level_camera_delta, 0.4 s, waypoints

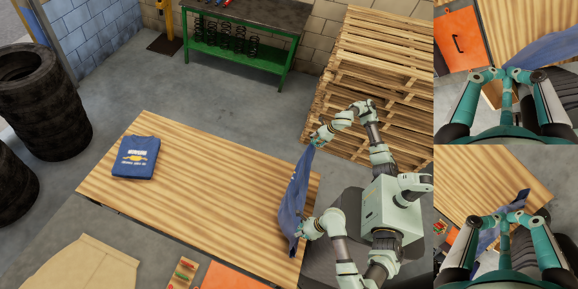R 611 1186 932, -29 95 11, 92 30 -24, 0, tips 0 -7 144, 7 6 144, -5 1 142. L 424 1190 408, -28 95 10, 13 -6 99, 2, tips 0 10 145, 5 -6 143, -9 -1 143. Base. Camera 1604, 3 80 60, 100 -4 0

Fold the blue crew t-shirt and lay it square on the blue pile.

R503497500500500500536t500527479i468479467m531484470 L497498497499502501533t500471478i469521467m533515470 B500501500
